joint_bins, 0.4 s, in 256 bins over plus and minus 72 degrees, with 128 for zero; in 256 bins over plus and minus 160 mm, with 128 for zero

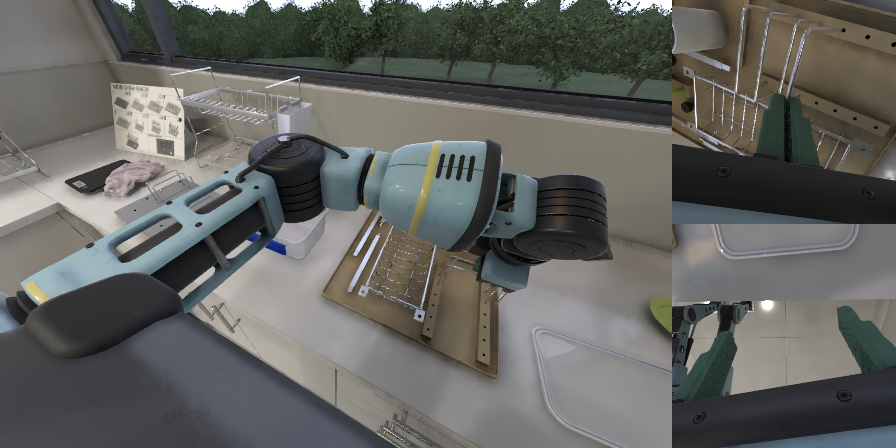R joints 125 79 -74 123 108 -111 36, 354 -381 1107, 0 0 -100, 20 -98 0, 90. L joints 117 -2 -89 84 68 -89 -5, 525 -95 1003, 42 -1 -91, -91 1 -42, 3. Torso joints 434. Base. Head 26 43. Camera 173 37 1350, 65 33 -68, 45 -90 0

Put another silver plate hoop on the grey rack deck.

128 128 128 128 128 128 128 207 129 143 129 144 131 122 139 0 128 128 128 128 128 128
